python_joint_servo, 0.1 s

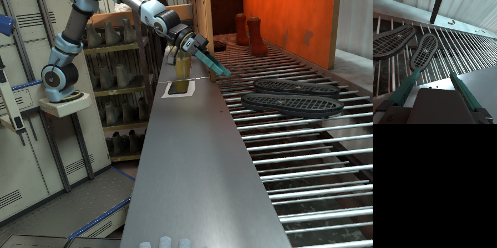R joints 56 31 -24 93 30 7 -39, 352 -849 827, 11 -78 -61, -88 -36 30, 80. Torso joints 380. Camera -336 -1378 1046, 64 66 -40, 68 -72 -11
arm.servo_j([0.971, 0.539, -0.422, 1.623, 0.524, 0.125, -0.685])
arm.gripper.move(0.080)
torso.move(0.380)

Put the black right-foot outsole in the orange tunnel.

arm.servo_j([1.065, 0.453, -0.322, 1.717, 0.510, 0.092, -0.752])
